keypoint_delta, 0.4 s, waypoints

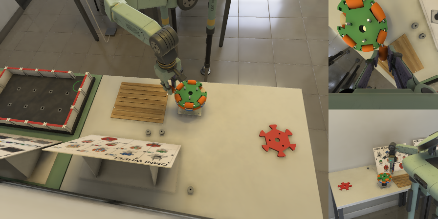R -53 685 475, 0 100 0, -74 0 -67, 22. Base. Camera 838, -10 88 47, 99 12 0

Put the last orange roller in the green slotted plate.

R606477511488500480513500518
